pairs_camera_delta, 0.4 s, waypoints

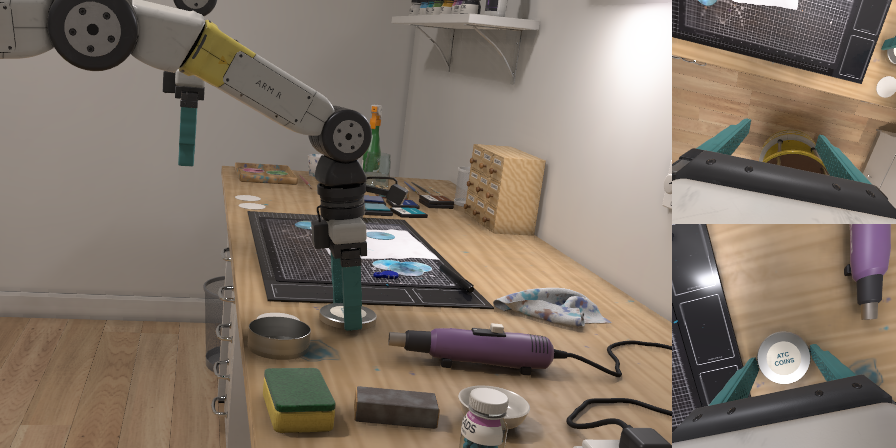R 16 126 1164, 4 97 25, 16 24 -96, 88. L -255 -122 1347, -9 97 23, 16 24 -96, 110. Camera 1158, 9 -97 -23

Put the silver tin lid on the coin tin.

R: position x=-3 y=-18 z=-10 rotation rx=+0.0 ry=+0.0 rz=-0.1 grip=-22 | L: position x=+0 y=+0 z=+0 rotation rx=+0.0 ry=+0.0 rz=-0.1
